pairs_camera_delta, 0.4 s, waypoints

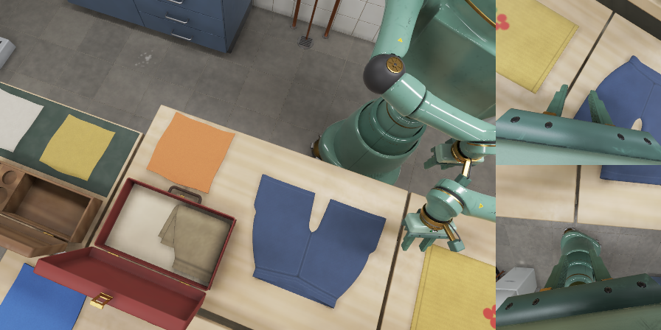R 566 1 935, 0 29 96, -100 -5 2, 40. L 471 230 880, -2 73 68, -100 -5 1, 40. Base. Camera 1060, 0 -29 -96

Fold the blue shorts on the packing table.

R: position x=+0 y=+18 z=+59 | L: position x=+0 y=+17 z=+57
